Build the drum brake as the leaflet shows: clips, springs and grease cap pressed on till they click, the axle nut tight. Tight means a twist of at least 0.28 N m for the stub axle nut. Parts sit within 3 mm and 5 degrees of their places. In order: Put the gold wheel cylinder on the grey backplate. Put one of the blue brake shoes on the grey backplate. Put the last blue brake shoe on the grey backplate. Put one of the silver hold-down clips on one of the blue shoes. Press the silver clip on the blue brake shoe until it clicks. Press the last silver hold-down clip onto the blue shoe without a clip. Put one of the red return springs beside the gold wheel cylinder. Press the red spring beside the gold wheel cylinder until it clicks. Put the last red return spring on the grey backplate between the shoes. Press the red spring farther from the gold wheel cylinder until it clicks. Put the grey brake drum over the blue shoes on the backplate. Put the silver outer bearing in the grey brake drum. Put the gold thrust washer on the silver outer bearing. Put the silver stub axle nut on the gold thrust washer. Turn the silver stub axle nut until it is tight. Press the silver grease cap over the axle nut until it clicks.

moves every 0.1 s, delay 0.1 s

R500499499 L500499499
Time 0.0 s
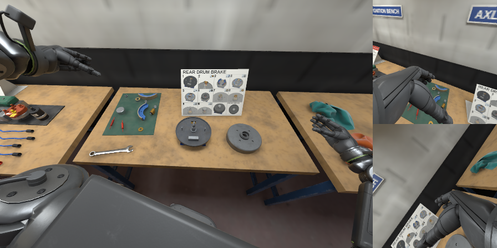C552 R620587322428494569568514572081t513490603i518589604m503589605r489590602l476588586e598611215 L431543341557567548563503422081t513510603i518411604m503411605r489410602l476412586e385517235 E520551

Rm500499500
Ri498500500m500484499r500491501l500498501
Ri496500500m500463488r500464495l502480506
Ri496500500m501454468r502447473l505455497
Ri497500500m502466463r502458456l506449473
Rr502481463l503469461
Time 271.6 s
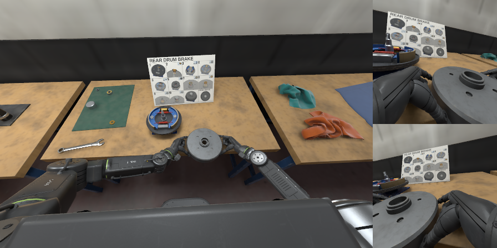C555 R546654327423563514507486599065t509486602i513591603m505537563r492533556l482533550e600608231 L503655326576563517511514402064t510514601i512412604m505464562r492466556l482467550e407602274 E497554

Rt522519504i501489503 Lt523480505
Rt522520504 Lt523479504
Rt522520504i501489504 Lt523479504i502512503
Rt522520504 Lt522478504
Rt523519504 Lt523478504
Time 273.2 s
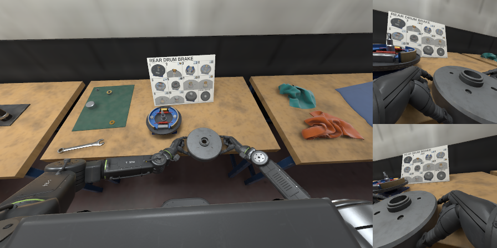C555 R547654327423563514506486599059t516491604i513587604m505537563r492533556l482533550e600608230 L501655326576563517511513402056t515507604i513415604m505464562r492466556l482467550e406602274 E497554

R511499495t518517501 L490497495t514484501
R510499496500501501500t512512501i502494502 L490497496t510489501
R507499498t507507500i501499500 L493498497t505495501
Rt503502500i499508498 L495499499500499499500t504501500i499493499
Rt497498500i498511497 Lt499506499i498488497
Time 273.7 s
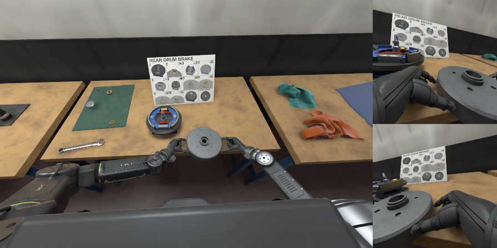C555 R551654326423562514507486599042t534503605i515578607m505537563r492533556l482533550e600608228 L498654324576562518512513402038t528494607i515424607m505464562r492466556l482467550e403601270 E497554

Rt494495499 Lt497509498i498489497
Rt489491499i499504498 Lt489513498
Rt487489498 Lt488511497i499497499
Rt487491499 Lt488507498
Rt490495499 Lt494498500i504498500
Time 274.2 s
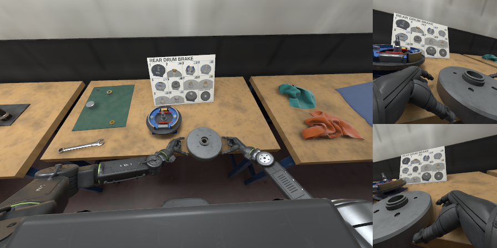C555 R552654326423562515508486599056t521493604i513586605m505537563r492533556l482533550e600607228 L497654324577562518513513402059t518509604i513411604m505464562r492466556l482467550e402602270 E497554

Lt498492501i506488495
Rt497500500 Lt501490501
Lt502488500
Lt501491500
hold
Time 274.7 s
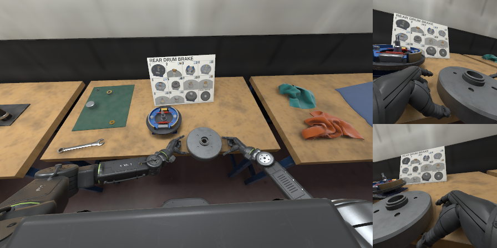C555 R552654326423562515508486599059t513490603i513585605m505537563r492533556l482533550e600607228 L497654324577562518513513402051t515496605i519401600m505464562r492466556l482467550e402602270 E497554

hold
hold
Lt501500500
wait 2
Rt501509501i505508497
Rt502514502
Rt502515501
Ri502507497
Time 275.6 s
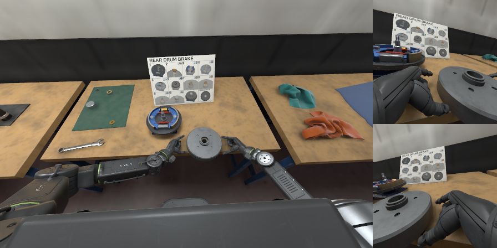C555 R552654326423562515508486599052t514498605i517588604m505537563r492533556l482533550e600607228 L497654324577562518513513402049t516493605i519401600m505464562r492466556l482467550e402602270 E497554

Ri501507497
Ri501507497
Ri501507496
Ri501507497
hold
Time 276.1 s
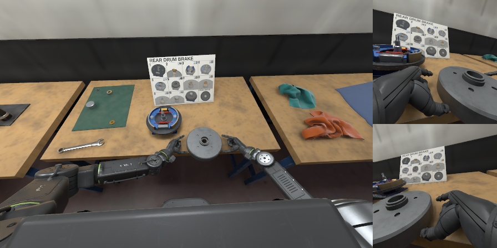C555 R552654326423562515508486599047t515507605i519596601m505537563r492533556l482533550e600607228 L497654324577562518513513402049t516493605i519401600m505464562r492466556l482467550e402602270 E497554

hold
R500500503499497497500t497492500i493484506 L499499503499503503500t497508500i494520506
R500499508499494495500t497493500i493480507 L499499507499506505500i494520506
R501499511499491493500t498494500i495483505 L498499511498508507500i496515503
R501499513499490492500t499498499i499492501 L498500512498509508500
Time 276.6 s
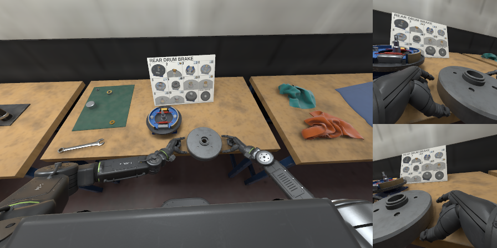C555 R552654327424564512505487599048t513501605i514587604m505537563r492533556l482533550e602607230 L497654325576564516510513401046t514499605i514418606m505464562r492466556l482467550e402600272 E497554

R500499513498490491500 L498499513498509509500
R500499512498491491500 L498498512498509509500
R498498510499492492500 L501498510498508507500
R495499508499494494500 L504499508499506505500
R492499504 L507499504
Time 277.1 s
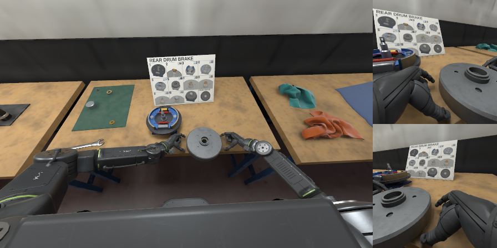C555 R552654331431572501490489599046t512500604i513579605m505537563r492533556l482533550e605605239 L497654330569572505497510401047t513501605i513421605m505464562r492466556l482467550e403593280 E497554

R490499501 L509499502
R489499499 L509499500500501501500
R489499499 L509499499
R491499499 L508499499
R492499499 L507500500
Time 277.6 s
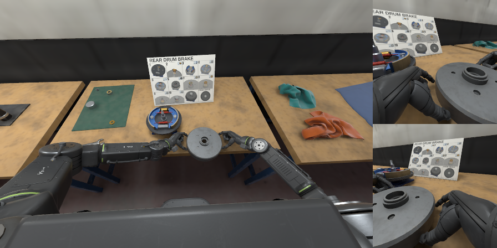C555 R548654332433574498487490599046t512500604i512579605m505537563r492533556l482533550e604605242 L500654331567574502493510401047t513501605i513421605m505464562r492466556l482467550e406592284 E497554

R493499498t502500500 L505500499t501499500e505499505
R494499497t503501501 L504500498
R495500494i503499500 L503500495t504497500i501501501
R496500491t505502501 L503500491
R496500488t506502501i504498501 L503500488t506497500i502502501
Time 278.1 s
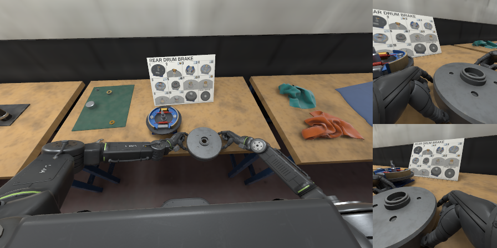C555 R547654332433574499487490599049t509498604i510581605m505537563r492533556l482533550e604605242 L501654331567574502493510401049t509503604i511419605m505464562r492466556l482467550e406591285 E497554

R496500485t507502501 L503499485t506498501i502504501
R497499484t507502501i505493503 L503499485t507499501i503506502
R497499485i506490503 L503499485i503509502
R497499488t504503501i504488503m500500499 L504499488t508500501i504510503
Rt502510501i503483503m500500498r500500498l500500499 L503499490i504512503
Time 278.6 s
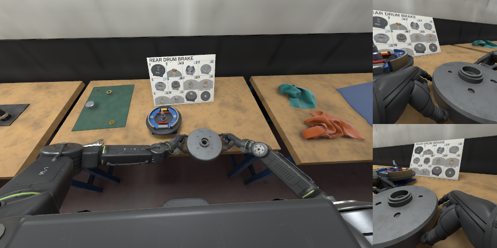C555 R547654327433574499488490599051t511499605i510587603m505537563r492533556l482533550e606604238 L501654327567574503493510401050t511501604i511414604m505464562r492466556l482467550e405592282 E497554

R499499494t502518501i503476503m500500497l501500498 L500499494t505497501i503509503
R502499497t502524500i503471502r500500497 L497500496t502491501i502511502m500500499r500500499
R506500497t503520500m500500497l501500498 L493500497t501489501i502512502m500500498r500500498l500500498
R508501496501499500500t504511499i504483500r500500498l500500498 L490500496501500499500m500500497r500500497
R506502494505503500500t503500500i503494500m500500497r500500498l500500498 L491501494504496500500
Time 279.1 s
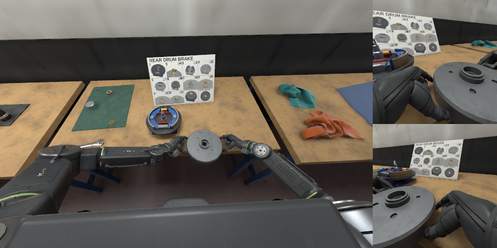C555 R549654327433574499488490599027t510514605i510571606m505537559r492533553l482533548e606603237 L500654325567574503493510401046t512499605i511419605m505464561r492466555l482467549e404593282 E497554

R504502492509507500500t501492500i502501500r500500498l500500498 L493502492509492500500t501494500i501509501m500500498r500500498l500499498e499514483
R502503492513511500500t500495500i500499499m500500505r500500502l500500502 L496503491513489501500t500508499i500495499m500500503r500500502l500500502
R502503492514512501500t500494499i500504499m500500505 L497504492514487501500r500500502l500500501
R502504492515513500500t500491499i500509499m500500505 L498504493515487501500
R502505493515514500500t500486500i500514500r500500502l500500501 L498504493515486501500r500500501l500500501
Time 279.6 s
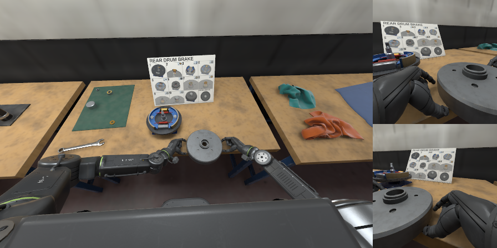C555 R551655325433573514497478598026t513512605i513566605m505537561r492533553l482533548e604605230 L498656324565573518503521402042t513498605i513423606m505464562r492466554l482467549e404598276 E497554

R502505493515514500500t500490500l500500501 L498504492515486501500
R502505493515514500500l500500501 L499504491515486501500
R501505492515514500500r500501501 L499504492516486501500
R500505493515513499500 L500504493516487501500
R496506495516511498500 L504505496516490502500
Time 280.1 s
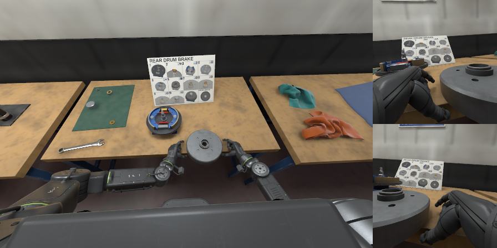C555 R552657324438567541515458590046t513499605i513579605m505537563r492533555l482533549e585614216 L497657322558568545521541411047t513501604i513420605m505464563r492466555l482467550e409608267 E497554

R492505497516508497500 L508505498515493504500
R492504499512505497500 L508503499511496503500
hold
L502500499503499501500
R499500499501500500500 L501500499
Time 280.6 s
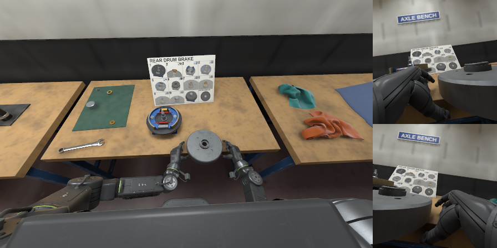C555 R550659323446560559522442579046t513499605i513579605m505537563r492534556l482533550e559621212 L499659322551560562527557422047t513501604i513420605m505464563r492466555l482467550e417614264 E497554

hold
hold
hold
R497499500500501500500e502500499 L502500500500499500500
R495499500e502500498 L505500501
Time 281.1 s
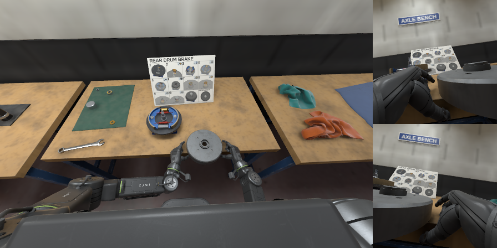C555 R550659323446559559522442578046t513499605i513579605m505537563r492534556l482533550e558621212 L499659322550559563527558423047t513501604i513420605m505464563r492466555l482467550e417614264 E497554

R493500500500502499500e501500498 L507500501500498501500
R492500500500502499500e501499498 L507500501500498501500e508506494
R492500500500500499500e503499499 L507500501500500500500e506506492
R493499500500497500500e506500501 L506499500500502500500e502504493
R494499499498496501500e508500502 L505499500499504499500l501500501e499501496
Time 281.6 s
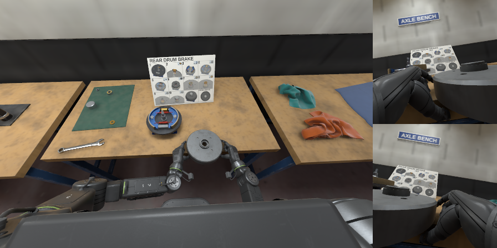C555 R547659324447560560523442578046t513499605i513580605m505537563r492534556l482533550e558620212 L502659323549560563528558423047t513501604i513420605m505464563r492466555l482467550e420616263 E497554

R495498500497496502500 L504498500497503498500e497499499
R495497500495498502500 L504496501495502497500
R496496501494499503500 L503495501494500496500
R496495501492500504500i503498501 L503495501492500495500i502502500
R496494501490500505500 L503494501491500494500
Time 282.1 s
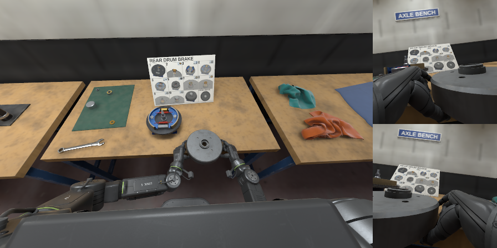C555 R546658324444562555522447582048t512499604i510581605m505537563r492534556l482533550e563620212 L503658323553562559528553420048t512501604i511419605m505464563r492466555l483467551e419616262 E497554

R496493501489499506500i504497501 L502493501490501493500i503503501
R496493501489498508500i504496501 L502493501489502491500t503498501l500500499
R496493501489497508500t507503501i504495501 L502493501489503491500t506497501i503504501
R497494500490497508500t510504501i505495501 L502493501490503491500t509496502
R498496498491498506500t512505502i505494501 L503494500492502493500t512496502i504506502
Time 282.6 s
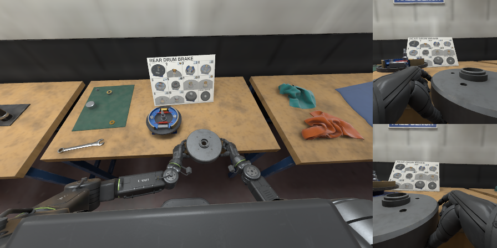C555 R545656324437563545525462589051t504496603i511582605m505537563r492534556l482533550e585614216 L503657323560564549531538413050t505503603i511418604m505464563r492466555l483467550e416614262 E497554

R498497497493499504500t515506502 L503495500494501495500t513495502i504507502
Rt516506502i504492502 Lt515494502
Rt517505502 Lt516494502i503509502
Rt517505501i503489502 Lt517493502
Rt518505501i502488502 Lt518493502i503510502
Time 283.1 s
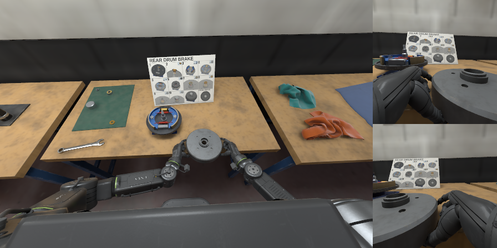C555 R546656324434563541526468591049t507498604i514584604m505537563r492534556l482533550e599608223 L503656323563564545532531410050t506503604i512417605m505464563r492466555l483467550e414613262 E497554

Rt518505501i502487502 Lt519492501i503511502
Ri502486502
Rt517505501i501486502 Lt518491501i503512502
Ri501485502 Li502512502
Rt516506501 Lt517491501i502513502
Rt516506500i501486501 Li502514501
R495499499498500502500i502486501 L505498499498500498500t516491501
R495498499497499502500i502486501 L505497499497500497500i502514501
R495498499495499504500 L505497500495501496500t516490501i502515501
